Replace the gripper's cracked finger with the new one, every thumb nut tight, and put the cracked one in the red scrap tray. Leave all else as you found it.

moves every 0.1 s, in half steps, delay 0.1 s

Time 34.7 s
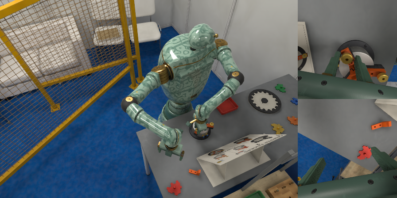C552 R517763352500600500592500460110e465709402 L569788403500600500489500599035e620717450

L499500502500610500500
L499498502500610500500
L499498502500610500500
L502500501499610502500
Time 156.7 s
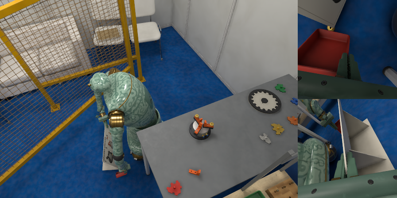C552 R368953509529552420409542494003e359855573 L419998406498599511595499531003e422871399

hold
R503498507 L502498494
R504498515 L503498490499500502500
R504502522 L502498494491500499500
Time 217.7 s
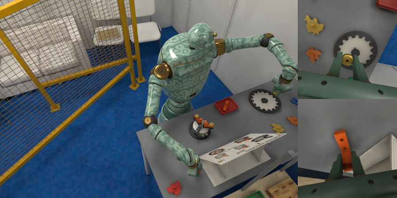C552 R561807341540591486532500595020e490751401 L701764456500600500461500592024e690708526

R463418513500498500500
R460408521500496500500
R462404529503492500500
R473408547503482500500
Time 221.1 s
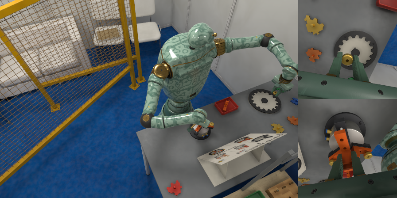C552 R574782412526591533422500563020e488744399 L701764456500600500461500592024e690708526

R499508502
R500510500
R500510500
R500510500
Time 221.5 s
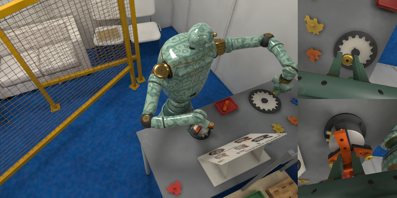C552 R574784412526591533422500563020e488744399 L701764456500600500461500592024e690708526

R500510500
R500512500
R500512500
R500512500
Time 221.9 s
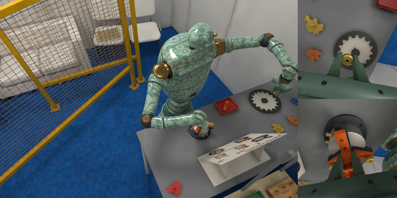C552 R574787412526591533422500563020e487745399 L700764456500600500461500592024e690708526

R500510500
R500510500
R500510500
R500514500
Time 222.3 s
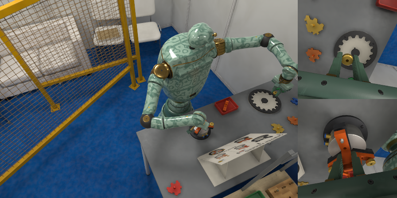C552 R574789412526591533422500563020e487746400 L700764456500600500461500592024e690708526

R500508500
R500500500
hold
hold
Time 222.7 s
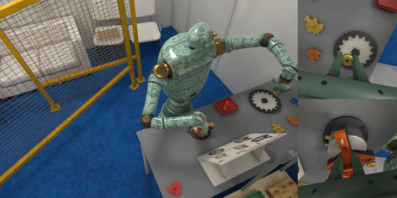C552 R574790412526591533422500563020e487747400 L701764456500600500461500592024e690708526

hold
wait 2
R500500500498500499515
R500496500
R500480500
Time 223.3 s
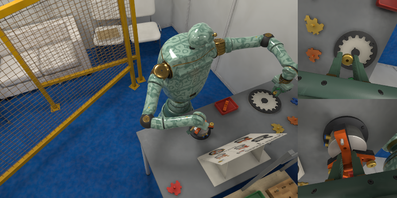C552 R574790412527591533422500563033e487747400 L701764456500600500461500592024e690708526

R499462502
R499442502
R502432501499500502500
R518442503491500509500
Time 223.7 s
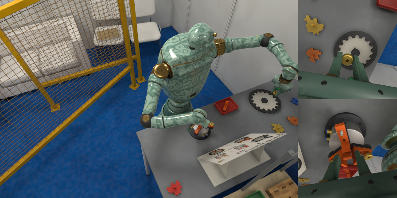C552 R574781412527591532422501563035e487744399 L701764456500600500461500592024e690708526

R535464503482500514500
R546484504477500518500
R546494504476500520500
R545498506475500521500
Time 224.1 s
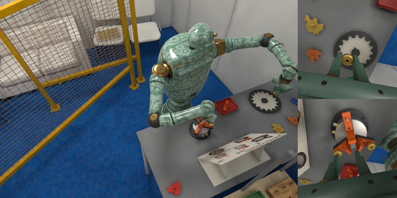C552 R581774413517596521422500563035e499737395 L701764456500600500461500592024e690708526

R544500505474500518500
R545512503475500517500
R539526504478500516500
R525542503487500511500
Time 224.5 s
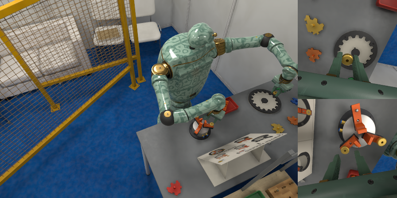C552 R590776413504600504422500563035e516730394 L701764456500600500461500592024e690708526

R509552501
R497552500
R497544500
R499528502
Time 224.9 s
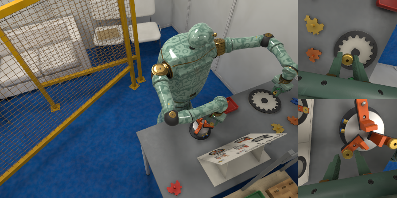C552 R592786414500600500422500563035e522733395 L700764456500600500461500592024e690708526

R502516501
R500506500
hold
hold
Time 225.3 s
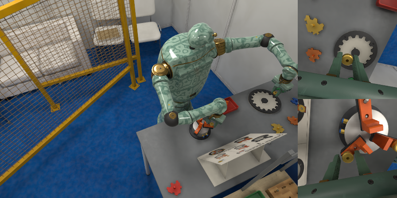C552 R593790414500600500422500563035e522736395 L701764456500600500461500592024e690708526

R499500502500500500478
hold
hold
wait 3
R500500500498510499500
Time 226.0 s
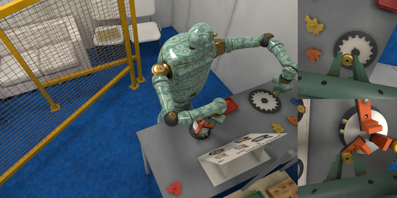C552 R592790414500600500422500563025e522736395 L700764456500600500461500592024e690708526

R501500498498518499500
R501500498500522500500
R500500500500524500500
R500500500500524500500
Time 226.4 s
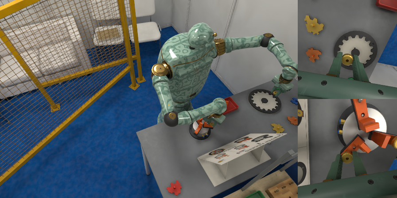C552 R592790414500600500429500570025e522737396 L700764456500600500461500592024e690708526

R500500500500524500500
R500500500500524500500
R500498500500524500500
R500498500500524500500
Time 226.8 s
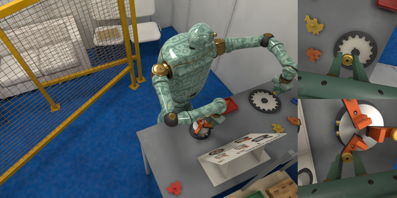C552 R592790414500600500441500581025e522738396 L701764456500600500461500592024e690708526

R500498500500524500500
R500498500500524500500
R500498500500524500500
hold
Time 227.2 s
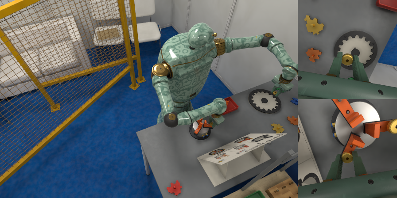C552 R592790414500600500455500589025e522739396 L701764456500600500461500592024e690708526

hold
hold
R500500500500502500510
hold
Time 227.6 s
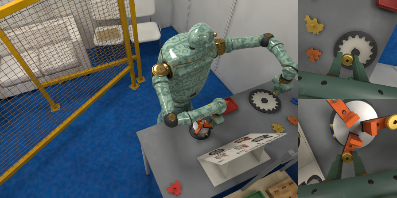C552 R592790414500600500460500592025e522740396 L701764456500600500461500592024e690708526

hold
hold
R499488502
R499472502
R499452502
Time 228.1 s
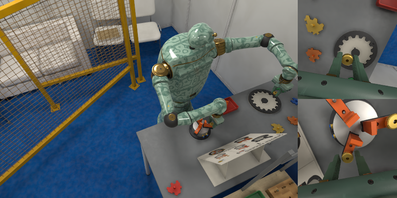C552 R592789414500600500461500592035e522740396 L701764456500600500461500592024e690708526

R499438502
R485438511500490500500
R457452533500470500500
R432470549499452502500
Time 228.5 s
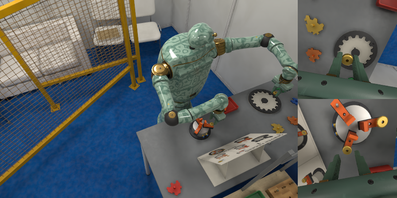C552 R592778414501600500459500591035e522733395 L701764456500600500461500592024e690708526

R418488562500442500500
R421506561500444500500
R431526554502450501500
R450542538500464503500
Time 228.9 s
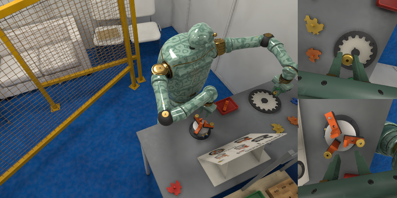C552 R577775426501600499429501570035e512730393 L700764456500600500461500592024e690708526

R476552520
R494550505
R499546502
R499534502
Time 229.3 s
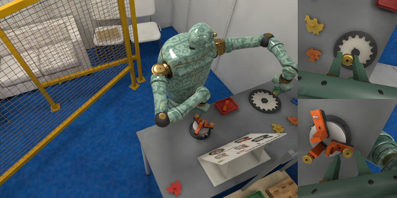C552 R571784431500600499418501558035e509735394 L701764456500600500461500592024e690708526

R500522500
R500510500500498500478
hold
R500500500
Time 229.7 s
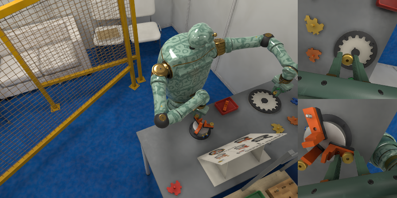C552 R570790431500600500418500558025e508738394 L701764456500600500461500592024e690708526

hold
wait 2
R500500500500510497500
R500500500500518497500
R500500500500522500500
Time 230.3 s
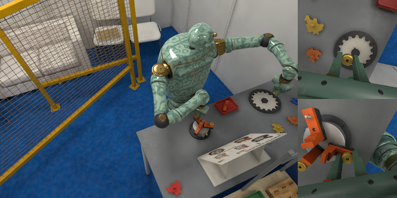C552 R570790431500600500420500561025e508738394 L701764456500600500461500592024e690708526

R500500500500524500500
R500500500500524500500
R500500500500524500500
R500500500500524500500
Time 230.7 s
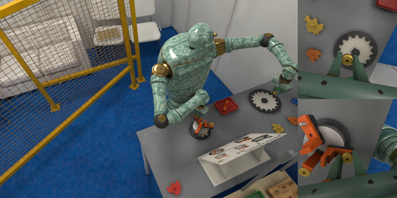C552 R570790431500600500431500572025e508740395 L701764456500600500461500592024e690708526

R500500500500524500500
R500500500500524500500
R500500500500524500500
R500500500500524500500
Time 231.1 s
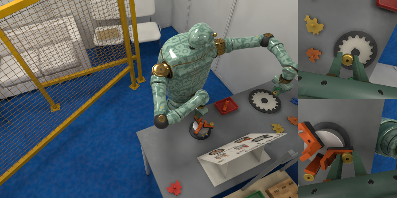C552 R570790431500600500443500582025e507741395 L701764456500600500461500592024e690708526

R501500498500524500500
hold
hold
R503500500498504499500
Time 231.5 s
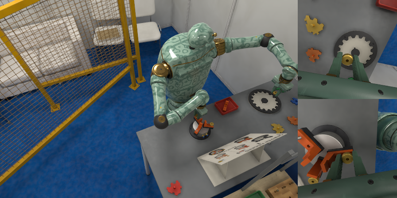C552 R570790431500600500453500588025e507743396 L700764456500600500461500592024e690708526

hold
hold
hold
R500500500500500500500
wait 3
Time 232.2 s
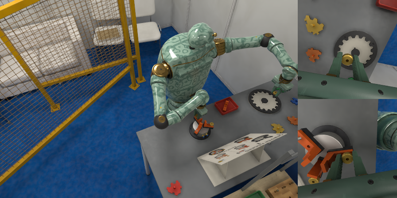C552 R570790431500600500454500589025e507743396 L700764456500600500461500592024e690708526

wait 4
R500500500500500500510
hold
hold
hold
R499494502
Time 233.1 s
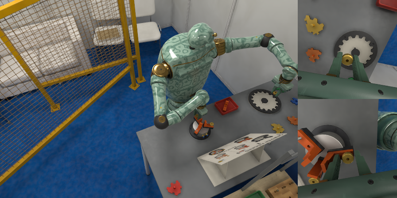C552 R570790431500600500454500589035e508743396 L701764456500600500461500592024e690708526

R499478502
R500456500
R500428500
R497408498
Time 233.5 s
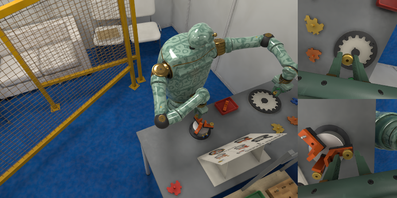C552 R570784431500600500454500589035e508740395 L701764456500600500461500592024e690708526

R482404484
R463416466
R441446445
R426474432
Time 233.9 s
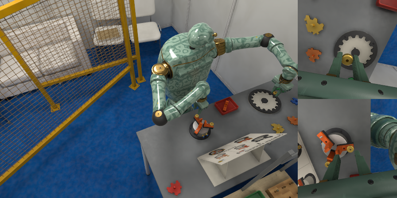C552 R566765426500600500454500589035e505729393 L701764456500600500461500592024e690708526

R419492424
R418498423
R418500423
R419500421
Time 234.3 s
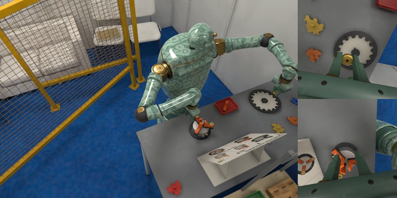C552 R549764410501600500454500589035e482724397 L701764456500600500461500592024e690708526

R419500421
R419502421
R419502421
R419500421
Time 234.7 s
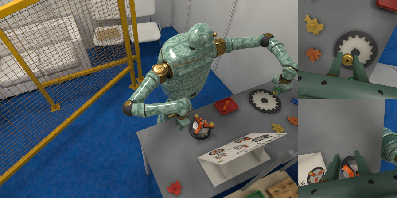C552 R533764394500600501454500589035e464722406 L700764456500600500461500592024e690708526

R422500424498502499500
R429500431
R443502446
R460500463 L496500499500496500500
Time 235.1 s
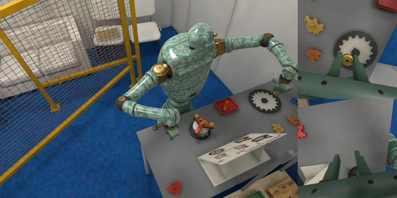C552 R517764379501600500455500589035e455721413 L700764456500600500461500592024e690708526

R479500482 L479500492500484500500
L455500484500468500500
L427500472500448500500
R500500500 L407502465500434500500
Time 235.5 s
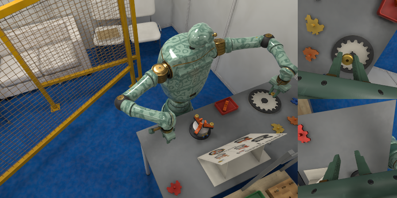C552 R513764376501600500455500589035e453721415 L694764454500600500447500585024e690708525

L395504461500426500500
R500500500 L392504458497422500500
L390502457497420500500
L387502458499420502500
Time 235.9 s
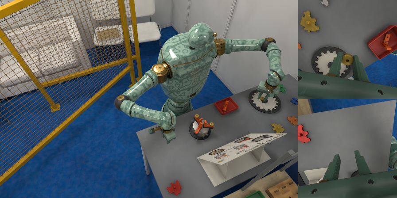C552 R514764376501600500455500589035e453721415 L673765445500600500411500546024e689709516

L387502458499420502500
L390504457499420502500
L389502459499420502500
L389502459499420502500
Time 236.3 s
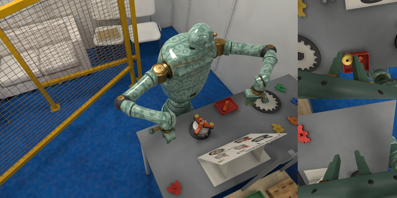C552 R514764376500600500455500589035e453721415 L650765436500600500401500490024e684712501

L389502459500420500500
L389502459500420500500
L389502459499420502500
L392504458499420502500
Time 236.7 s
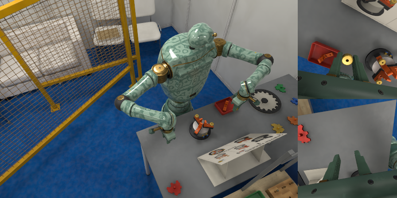C552 R514764376500600500455500589035e453721415 L627766427501600500422501438024e674715483

L392502458499418502500
L391502460500420500500
L391502460500420500500
L391502460500420500500
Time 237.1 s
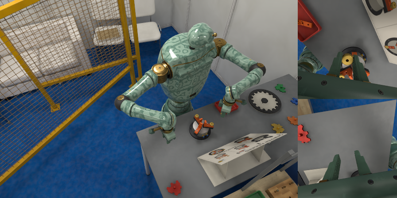C552 R514764376500600500455500589035e453721415 L605767418500600501469501405024e659720467

L392502458499420502500
L392504458499420502500
L395506461500422500500
L404512465500430500500
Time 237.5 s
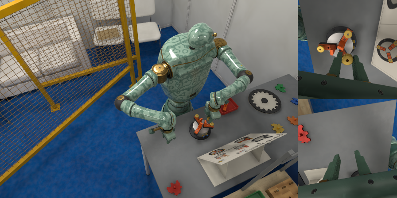C552 R514764376500600500455500589035e453721415 L582768409500600501525501403024e638723457

L428526473498448499500e423510486
L456540483497466500500
L481548489497482500500
L494552495
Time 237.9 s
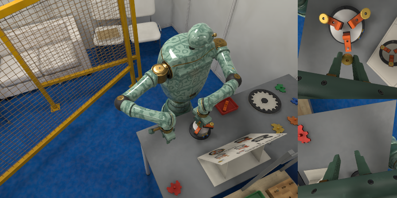C552 R513764376501600500455500589035e453721415 L569774404500600500556500417024e620726453

L500550497
L500542500
L502522501
L502506501
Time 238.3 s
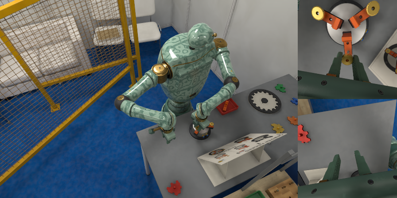C552 R513764376501600500455500589035e453721415 L568784403500600500557500418024e619732453

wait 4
L502498501
hold
L500498503
hold
hold
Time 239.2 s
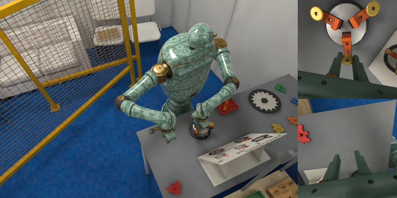C552 R513764376501600500455500589035e453721415 L569784403500600500557500418024e619733454

L502500501
L502502501
L503506500
L503508500
L503510500
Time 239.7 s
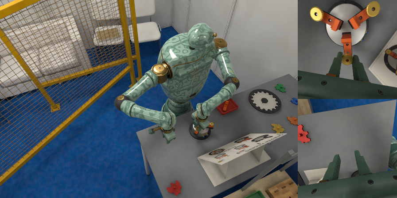C552 R514764376501600500455500589035e453721415 L569784403500600500557500418024e619733454

L501510498
L500510500
L499510502
L499510502
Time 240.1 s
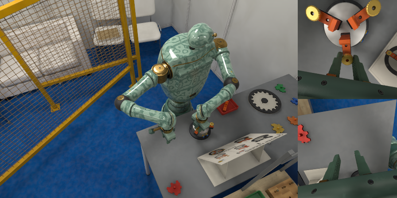C552 R514764376501600500455500589035e453721415 L569787403500600500557500418024e619734454

L500510500
L502512501
L502508501
L500498500
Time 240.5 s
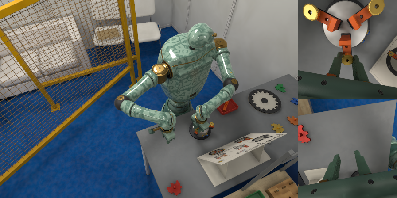C552 R513764376501600500455500589035e453721415 L569789403500600500557500418024e619736454

L502498501
hold
hold
hold
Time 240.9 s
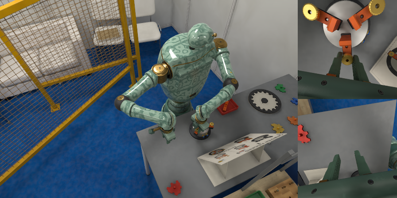C552 R513764376501600500455500589035e453721415 L569789403500600500557500418024e619736454

hold
L502498501500506500506
L502498501499542502500
L502500501499584502500
L502500501499608502500
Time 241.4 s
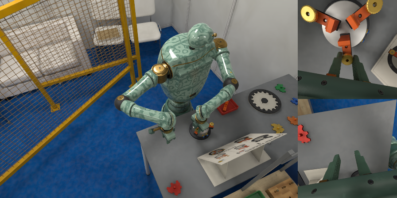C552 R513764376501600500455500589035e453721415 L569789403500600500547500412025e619735454

L502500501498612499500
L502500501498610499500
L502500501498610499500
L502500501497612500500
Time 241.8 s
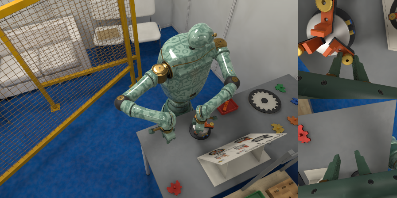C552 R513764376501600500455500589035e453721415 L569789403500600500472500404025e620731453

L503500502497612500500
L502500504497612500500e501490498
L502500504498612499500
L502500504500610500500
